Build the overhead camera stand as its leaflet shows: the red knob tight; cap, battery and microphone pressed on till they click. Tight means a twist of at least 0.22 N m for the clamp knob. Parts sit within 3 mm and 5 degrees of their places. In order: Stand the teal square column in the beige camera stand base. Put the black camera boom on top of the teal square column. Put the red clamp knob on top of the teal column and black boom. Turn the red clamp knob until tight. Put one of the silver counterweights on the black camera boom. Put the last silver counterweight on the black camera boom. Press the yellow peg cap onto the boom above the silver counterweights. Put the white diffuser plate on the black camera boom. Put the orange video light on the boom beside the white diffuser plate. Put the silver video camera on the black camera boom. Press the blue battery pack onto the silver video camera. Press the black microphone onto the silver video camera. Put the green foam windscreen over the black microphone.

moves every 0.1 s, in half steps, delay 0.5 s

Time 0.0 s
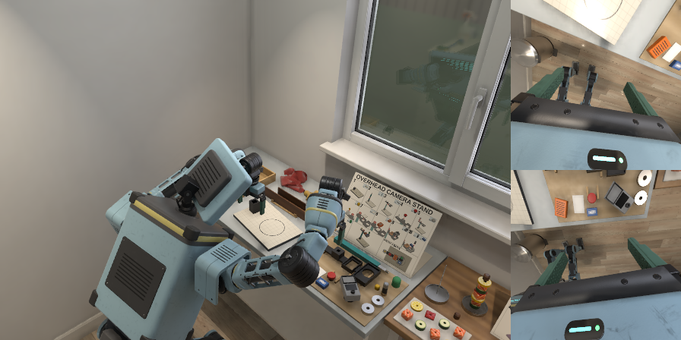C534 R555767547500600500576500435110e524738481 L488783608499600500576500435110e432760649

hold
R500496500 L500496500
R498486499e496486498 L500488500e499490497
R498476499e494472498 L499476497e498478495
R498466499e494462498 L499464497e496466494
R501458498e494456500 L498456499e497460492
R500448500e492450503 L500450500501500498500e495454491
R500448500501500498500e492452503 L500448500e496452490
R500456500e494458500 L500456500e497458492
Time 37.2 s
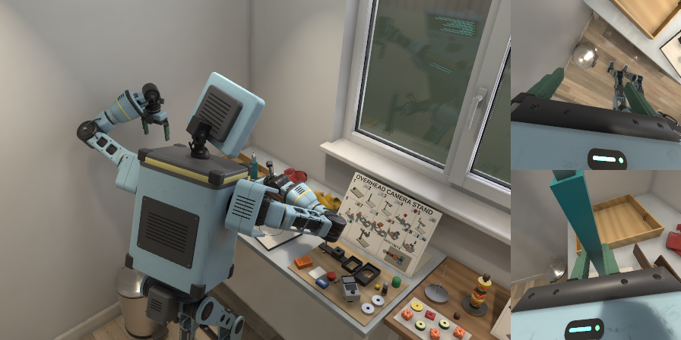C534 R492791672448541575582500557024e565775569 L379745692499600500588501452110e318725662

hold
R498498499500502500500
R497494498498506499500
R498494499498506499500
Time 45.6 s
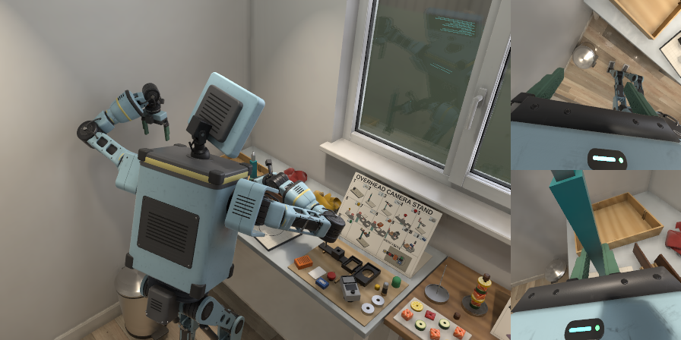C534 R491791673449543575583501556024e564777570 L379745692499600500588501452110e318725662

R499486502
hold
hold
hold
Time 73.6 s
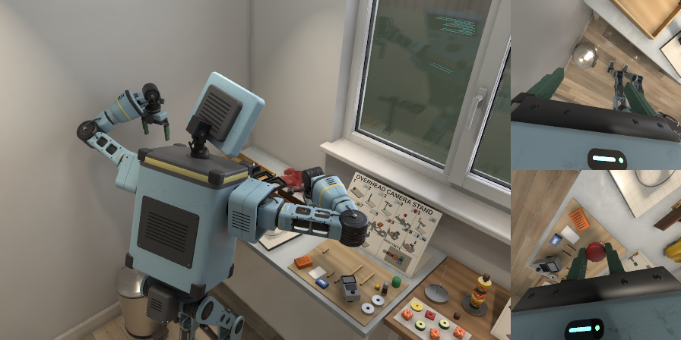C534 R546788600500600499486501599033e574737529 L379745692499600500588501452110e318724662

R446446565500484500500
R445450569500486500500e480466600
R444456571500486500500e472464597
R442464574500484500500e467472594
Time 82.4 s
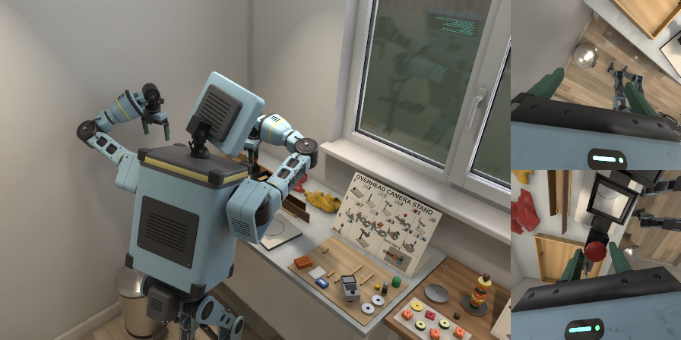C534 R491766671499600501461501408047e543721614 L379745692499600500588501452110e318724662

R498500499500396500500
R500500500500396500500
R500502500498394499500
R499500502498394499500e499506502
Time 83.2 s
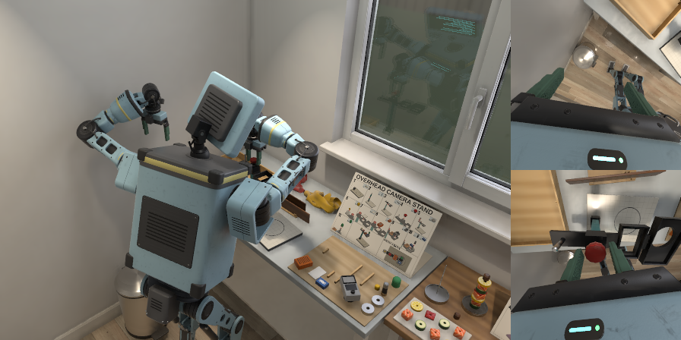C534 R492766671499600500583500444047e542725615 L379745692499600500588501452110e318724662

R500500500499396502500
R500500500500396500500
R500500500500396500500e500500500
R500500500500396500500e499476497
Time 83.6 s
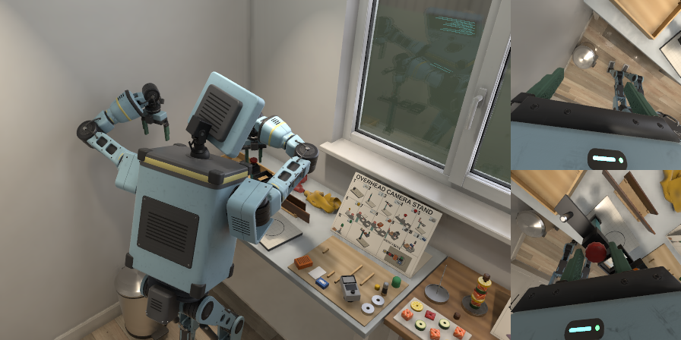C534 R492766671500600500595500530047e542727616 L379745692499600500588501452110e318724662

R500500500500396500500
R500500500500396500500e501498498
R500502500500396500500
R500498500500396500500
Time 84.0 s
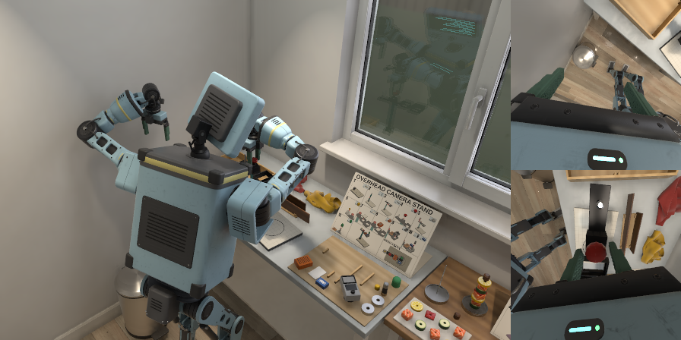C534 R491766671499600499545501589047e542728616 L379745692499600500588501452110e318724662

R500500500500396500500
R500500500500396500500e499502502
R500500500500396500500
R500500500500396500500
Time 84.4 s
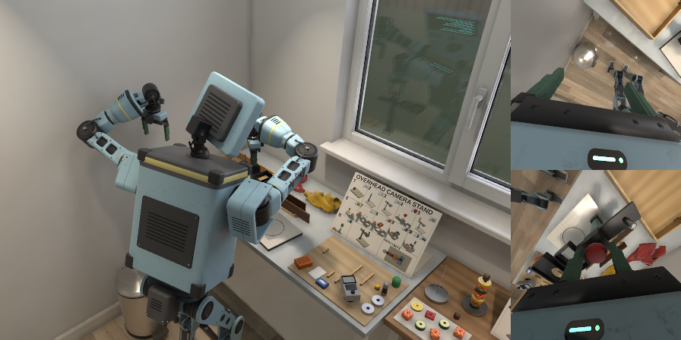C534 R492766671499600500468500595047e542727616 L379745692499600500588501452110e318724662

R500502500500396500500e498482499
R500500500500396500500
R500498500500396500500e501492498
R500502500500426500500
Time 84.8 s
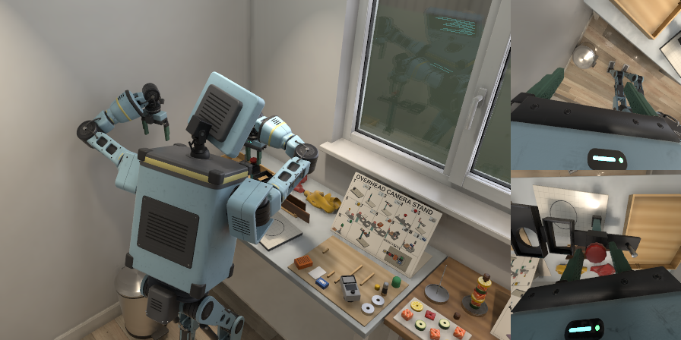C534 R492766671499600500410499543047e542728616 L379745692499600500588501452110e318724662

R500500500500470500500
R500500500
R500500500500500500460
R500500500500502500460
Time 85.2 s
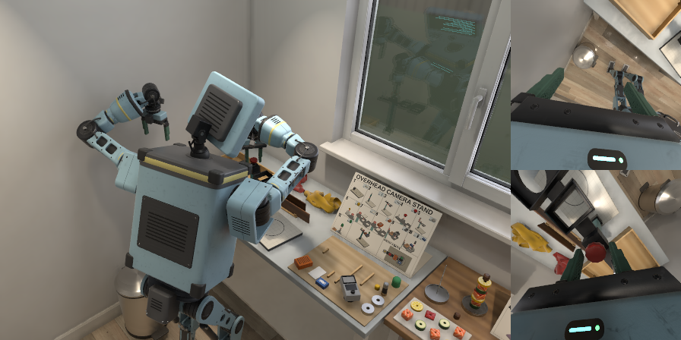C534 R491766671499600500406499465047e542726616 L379745692499600500588501452110e318724662

R500500500500502500460
R500500500500500500490
R500500500500500500490
R500500500500500500490
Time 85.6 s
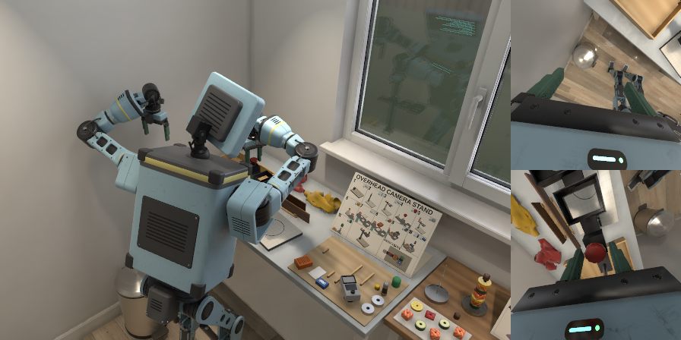C534 R491766671499600500412499453047e542726616 L379745692499600500588501452110e318724662

R500500500500500500490
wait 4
R500500500500544500500
R500500500500588500500
R500500500500602500500e498488499
R500500500500604500500
R500500500500606500500
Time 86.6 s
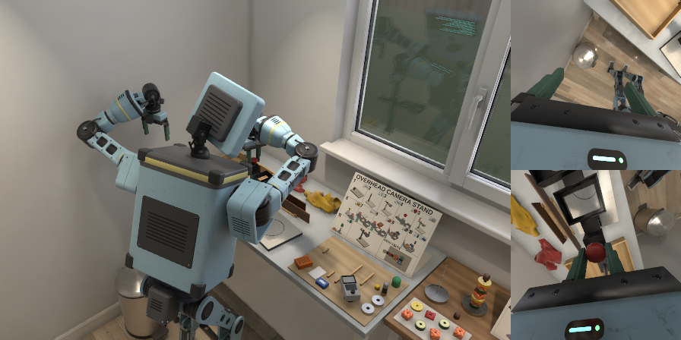C534 R491766671499600500412499453033e542726616 L379745692499600500588501452110e318724662

R500500500501604498500e497488501
R502500501501604498500
R502500501501604498500
R500500500500604500500e498488499
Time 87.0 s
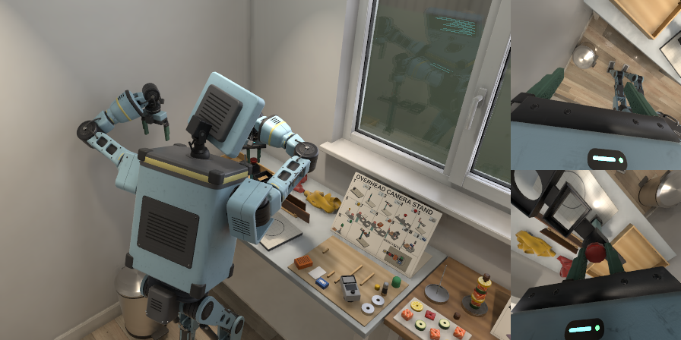C534 R491766671499600499400499504033e542725616 L379745692499600500588501452110e318724662

R501500498500604500500
R501500498500604500500
R502500501500604500500e498488499
R502500501499606497500
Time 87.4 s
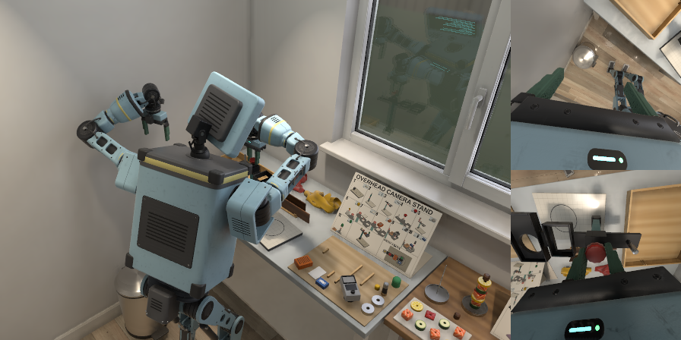C534 R491766671499600500433500575033e542723615 L379745692499600500588501452110e318724662

R500500500501606498500
R500500500501604498500e501488496
R502500501501604498500
R502500501501604498500e499482494
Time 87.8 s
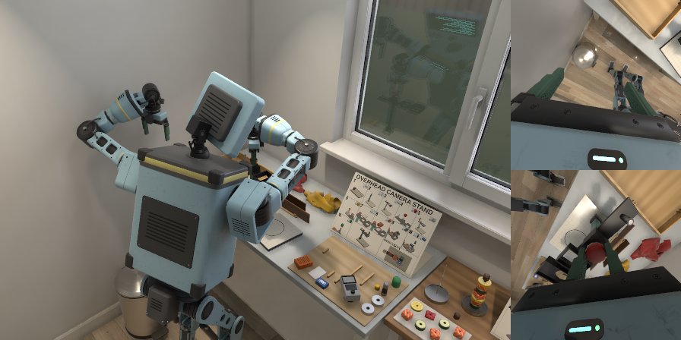C534 R491766671499600500516500599033e542721614 L379745692499600500588501452110e318724662

R503500499501604498500
R503500499501604498500
R502500501501604498500e497484498
R502500501501604496500
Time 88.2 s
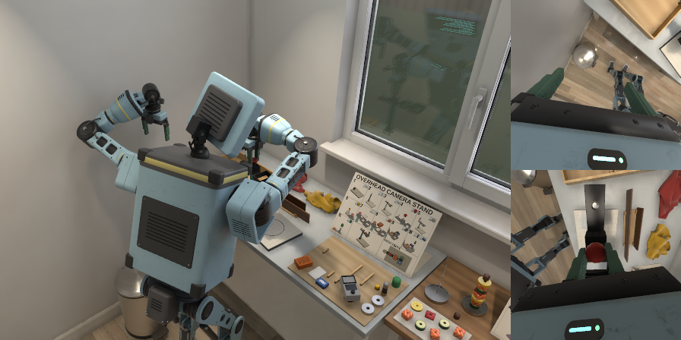C534 R491766671499600499582501557033e542719614 L379745692499600500588501452110e318724662

R503500499501604496500e495480497
R501500498499604497500
R501500498499604497500e492478497
R501500498499604497500
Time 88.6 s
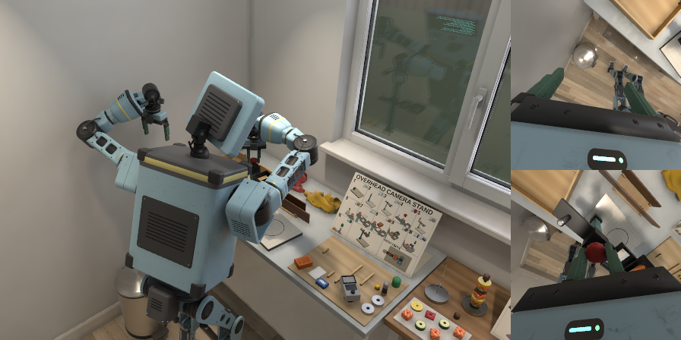C534 R491766671498600499598502481033e542716613 L379745692499600500588501452110e318724662

R501500498498606499500e494480498
R503500499498604499500
R501500498498596499500e491478496
R501500498500560500500
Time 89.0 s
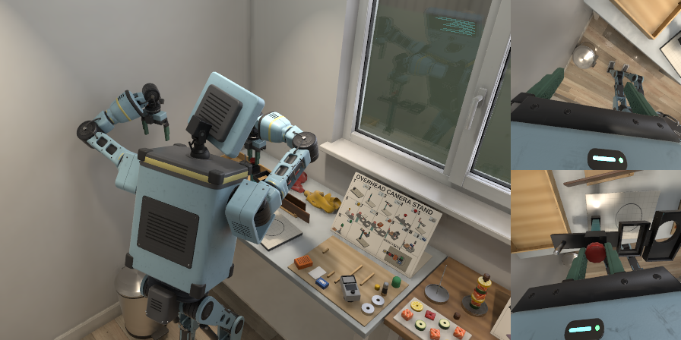C534 R491766671499600500555501416033e541712612 L379745692499600500588501452110e318724662

R501500498500520500500
R500500500498504499500
hold
hold
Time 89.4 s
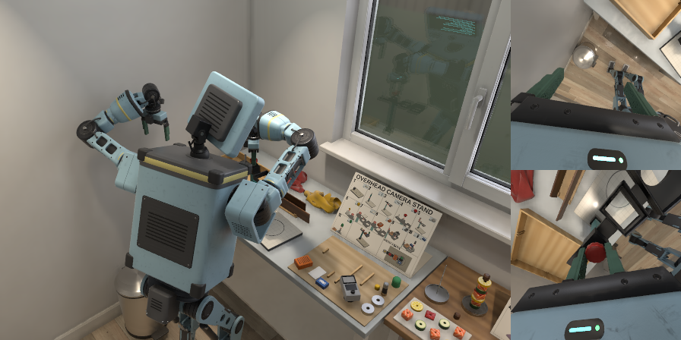C534 R491766671499600500479500402033e540707612 L379745692499600500588501452110e318724662

R501500498500500500514
hold
hold
hold
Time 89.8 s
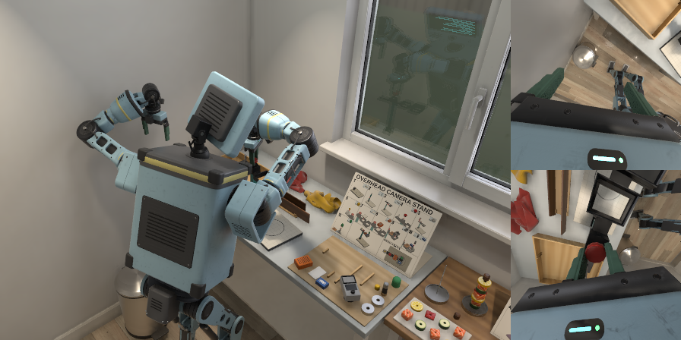C534 R491766671499600500462499408033e539707612 L379745692499600500588501452110e318724662

R499500502500492500500
R500500500500456500500
R500500500500416500500
R500502500498400499500e504518505
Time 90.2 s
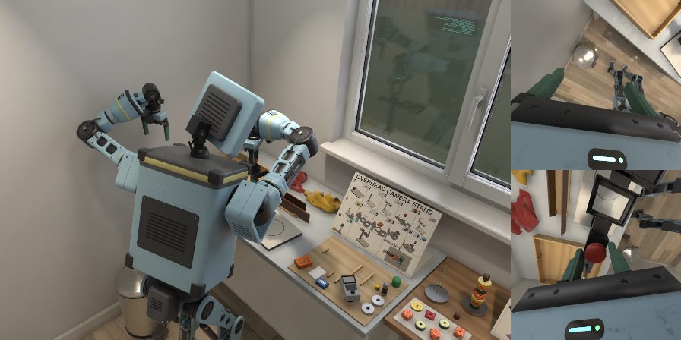C534 R492766671499600500462499408047e540707611 L379745692499600500588501452110e318724662

R500502500498398499500
R499500502499396502500
R500500500499396502500e502512504
R500500500500398500500
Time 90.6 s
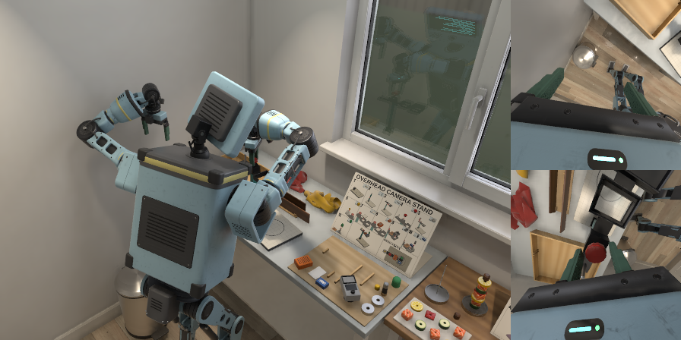C534 R491766671499600500484500401047e540709612 L379745692499600500588501452110e318724662

R498500499500398500500
R500500500498396499500
R500500500498396499500e499512504
R500500500500398500500
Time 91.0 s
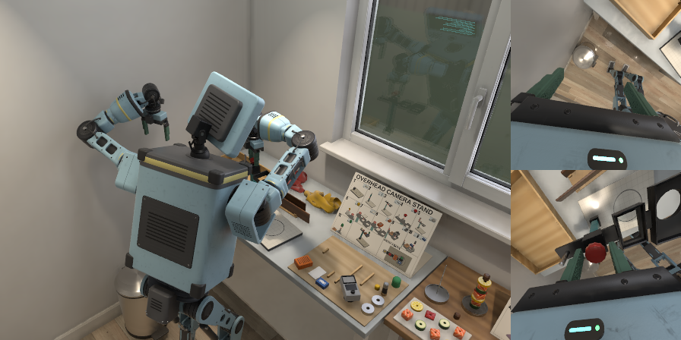C534 R491766671499600499559500419047e541713613 L379745692499600500588501452110e318724662

R500500500500398500500
R500500500500398500500e499510504
R500500500500398500500
R500500500500398500500
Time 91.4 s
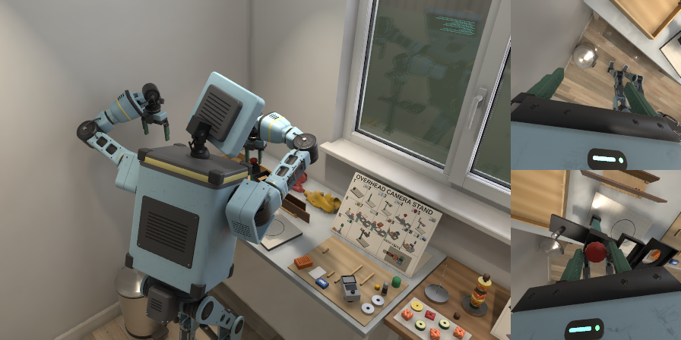C534 R492766671500600499599500485047e542716614 L379745692499600500588501452110e318724662

R500500500498396499500
R500500500498396499500e498508503
R500500500500398500500
R500502500500398500500
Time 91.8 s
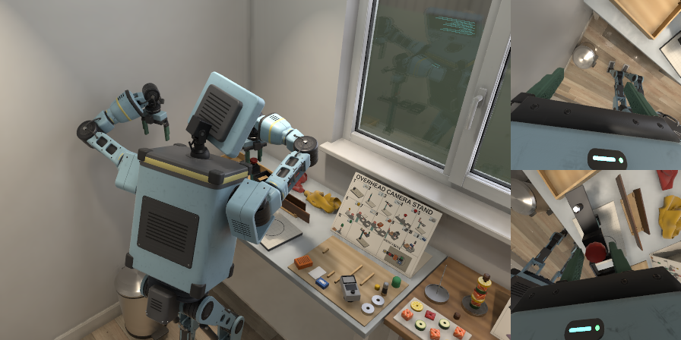C534 R491766671499600500580501559047e542719614 L379745692499600500588501452110e318724662

R500502500498396499500e498506503
R499498502500396500500
R498500499499398502500
R500502500498398499500
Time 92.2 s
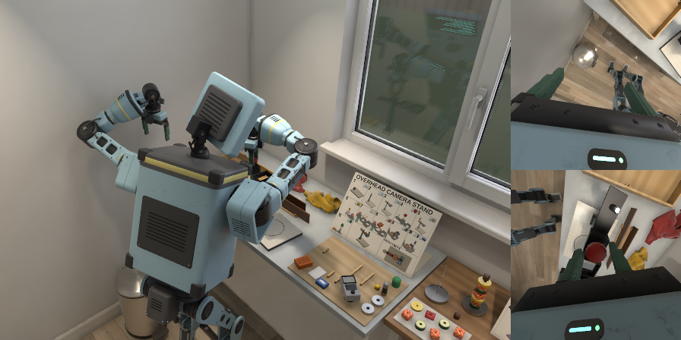C534 R491766671499600500514500599047e542722615 L379745692499600500588501452110e318724662

R500500500500398500500e499504502
R500500500500396500500
R500500500500396500500
R498500499500398500500
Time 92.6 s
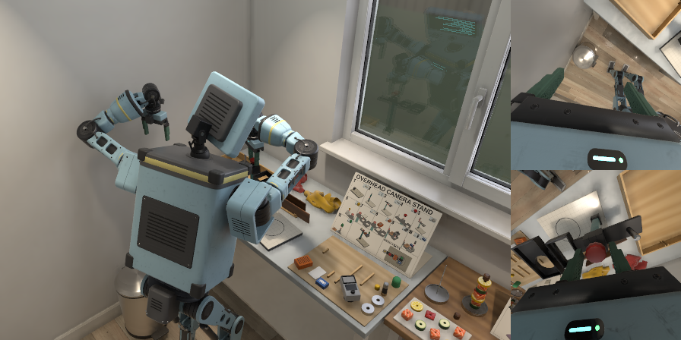C534 R491766671499600500440500580047e542724615 L379745692499600500588501452110e318724662

R500500500500404500500e499502502
R500500500500440500500
R500500500500480500500
R500500500
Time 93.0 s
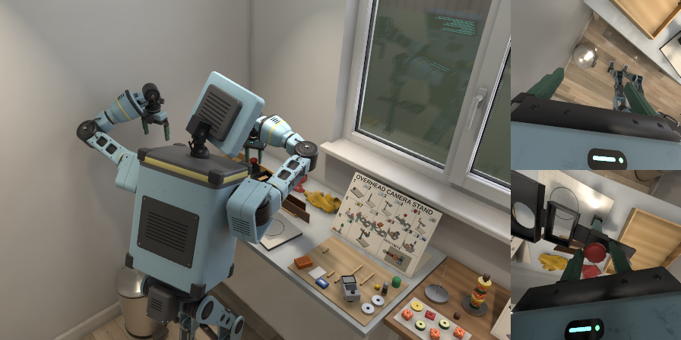C534 R492766671500600500401500513047e542726616 L379745692499600500588501452110e318724662

R500500500500500500460
R500500500500502500460
R500500500500502500460
R500500500500500500466
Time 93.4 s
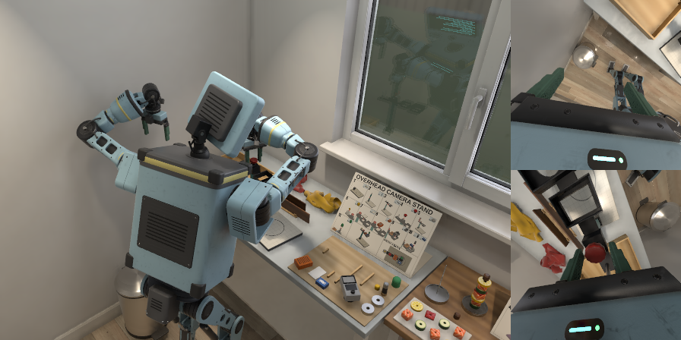C534 R491766671499600500409499459047e542726616 L379745692499600500588501452110e318724662

hold
hold
hold
hold
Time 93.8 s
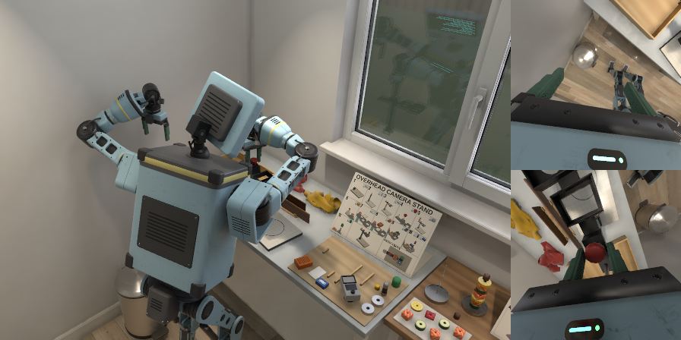C534 R491766671499600500409499459035e542726616 L379745692499600500588501452110e318724662

R500500500500544500500
R500500500500588500500
R500500500500602500500e501490498
R500500500500602500500
R502500501500602500500
R502500501501604498500e499490497
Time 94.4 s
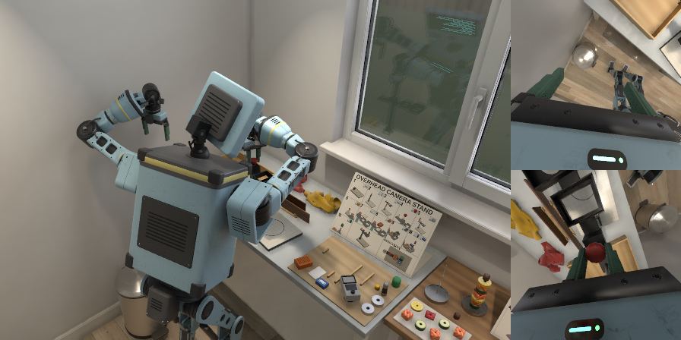C534 R491766671499600500404499472033e542726616 L379745692499600500588501452110e318724662

R500500500501604498500
R500500500501602498500e499488497
R500500500500602500500
R500500500500604500500e498486499
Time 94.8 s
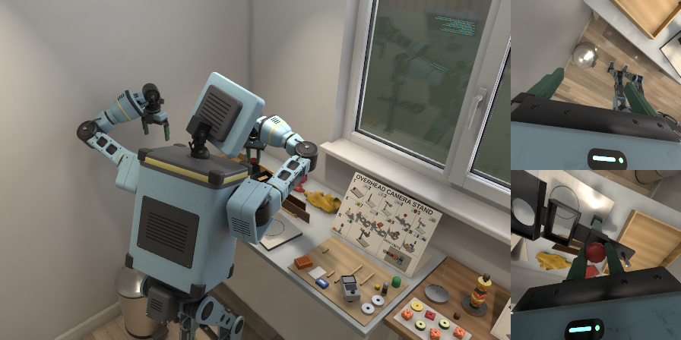C534 R491766671499600499412499547033e542725615 L379745692499600500588501452110e318725662

R500500500500604500500
R501500498500604500500
R503500499500604500500e499488497
R502500501501602498500
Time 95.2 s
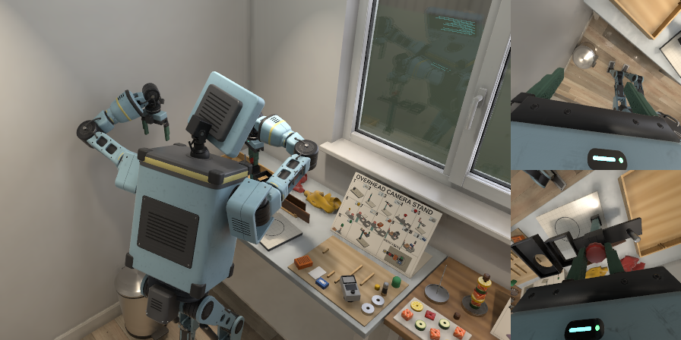C534 R491767671499600500471500596033e542723615 L379745692499600500588501452110e318724662

R502500501501602498500
R502500501501604498500e499488497
R502500501501604498500
R503500499501602498500e498480496
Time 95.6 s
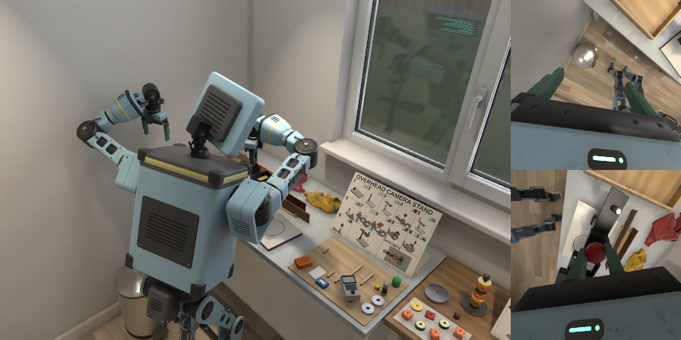C534 R491767671499600499548501587033e542720614 L379745692499600500588501452110e318724662

R503500499501602498500
R503500499499604497500
R500500500501604496500e495482497
R501500498501602496500
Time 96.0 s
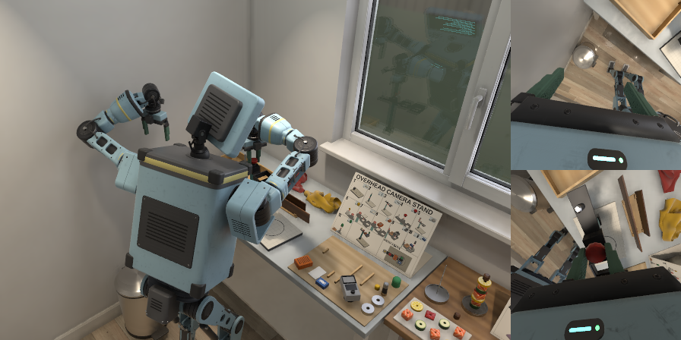C534 R491767671498600499596502527033e542718614 L379745692499600500588501452110e318724662

R503500499499602497500e494482498
R503500499498604499500
R501500498498604499500e491478499
R501500498498604499500
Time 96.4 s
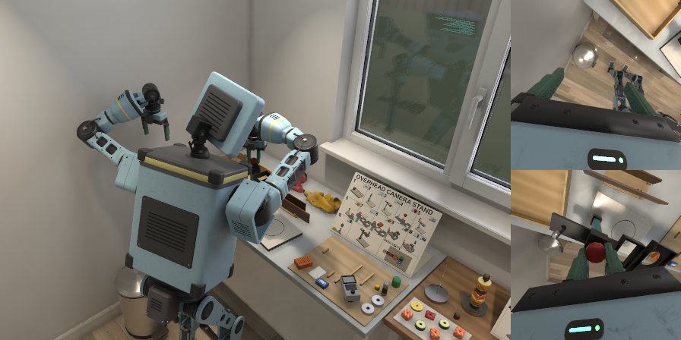C534 R491767671498600500591502460033e542716613 L379745692499600500588501452110e318724662

R501500498498604499500
R501500498498596499500e489478498
R501500498498558499500
R500500500498520499500
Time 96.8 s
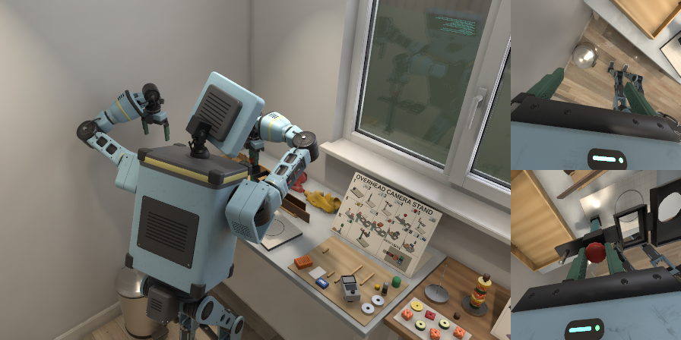C534 R491767671498600500527501404033e541711612 L379745692499600500588501452110e318724662

hold
hold
R501500498498500499515
hold
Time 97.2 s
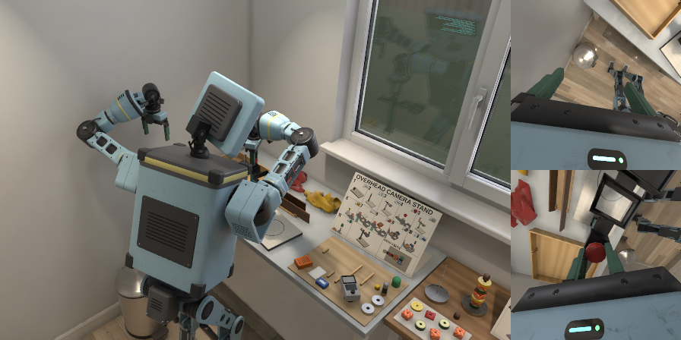C534 R491767671499600500463500407033e540707611 L379745692499600500588501452110e318724662

hold
hold
R499500502500492500500
R499500502500456500500
R500500500499418502500
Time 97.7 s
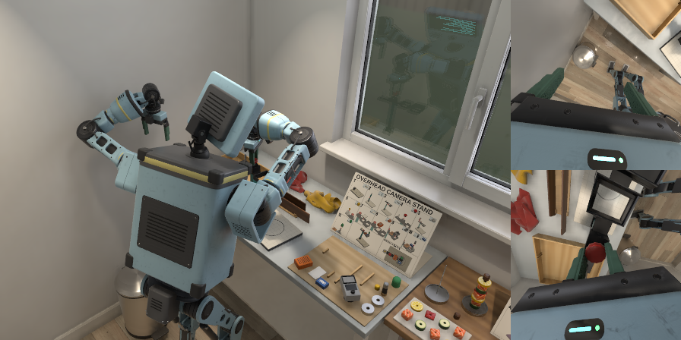C534 R492767671500600500462499408043e539707612 L379745692499600500588501452110e318724662

R501502498499400502500
R500500500500396500500e505516503
R500500500500398500500
R498500499500398500500
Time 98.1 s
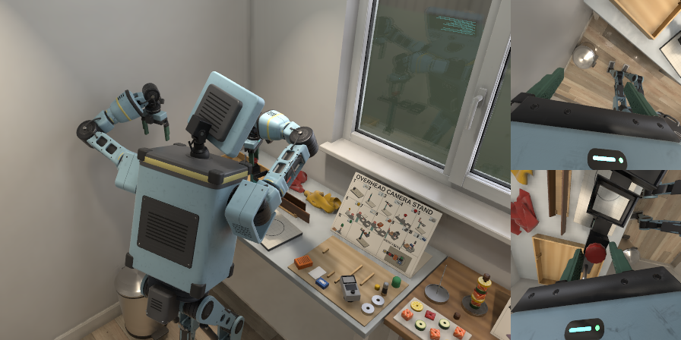C534 R492767671500600499464499407048e539707612 L379745692499600500588501452110e318724662

R499498502500396500500e503514502
R502502501498396499500
R500500500498398499500
R500502500500398500500e499510504
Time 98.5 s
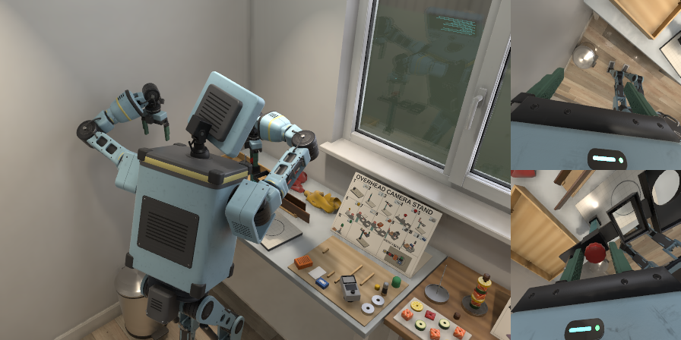C534 R492767671499600500533500406048e541711612 L379745692499600500588501452110e318724662

R500500500500398500500
R500500500500398500500
R500502500497396501500
R500500500498396499500e501510503
